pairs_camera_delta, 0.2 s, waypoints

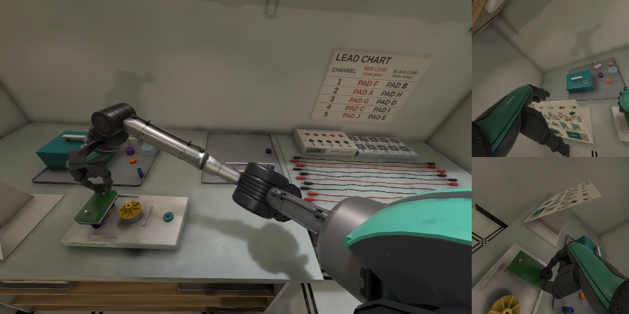R -361 77 464, -7 78 62, -100 -6 -3, 13, tips 15 25 124, 15 63 125, 7 44 66, -10 42 59, -21 41 53. L -521 -125 193, -6 78 63, 51 57 -65, 96, tips 15 12 123, 21 -106 124, 4 -106 125, -13 -107 122, -28 -104 102. Base. Head -31 33. Camera 1308, 6 -77 -63

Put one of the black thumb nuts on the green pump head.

R: position x=+0 y=+3 z=+3 rotation rx=+0.0 ry=+0.0 rz=+0.0 grip=-13 thumb thumb_x=+0 thumb_y=+6 thumb_z=-1 index index_x=+1 index_y=-6 index_z=-1 middle middle_x=+0 middle_y=+0 middle_z=-1 ring ring_x=+0 ring_y=+0 ring_z=+0 little little_x=+0 little_y=+0 little_z=+0 | base forward=+0 left=+0 turn_left=+0.0
